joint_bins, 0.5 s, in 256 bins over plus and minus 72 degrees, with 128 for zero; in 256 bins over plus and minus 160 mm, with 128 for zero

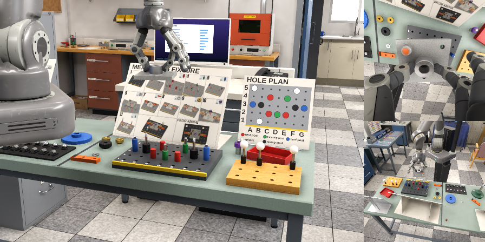R joints -52 14 -26 110 -13 67 43, 485 227 281, 3 -2 -100, 79 -61 3, 35, tips 0 -31 175, 30 94 176, 0 28 177, -30 95 176. Torso joints 863. Base. Camera -22 -920 440, 45 86 -26, 89 -46 1

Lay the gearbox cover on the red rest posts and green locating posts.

142 144 129 142 151 95 130 34 128 128 128 128 128 128 128 128 128 128 128 128 128 128 128 128
